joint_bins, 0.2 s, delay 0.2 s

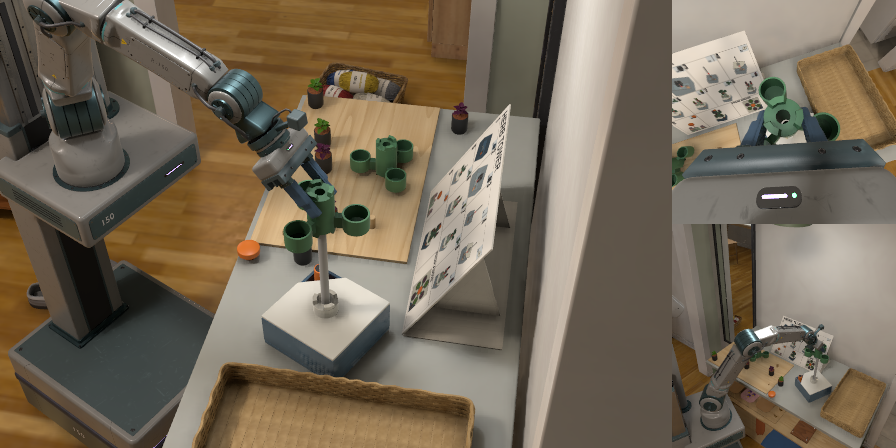R joints 33 24 39 92 -13 29 -3, 705 -3 355, 64 13 -76, 19 -98 0, 46. Torso joints 504. Camera 1448 -886 1399, -45 56 -69, 80 60 -3

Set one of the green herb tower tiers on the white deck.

127 129 127 131 127 124 129 84 128
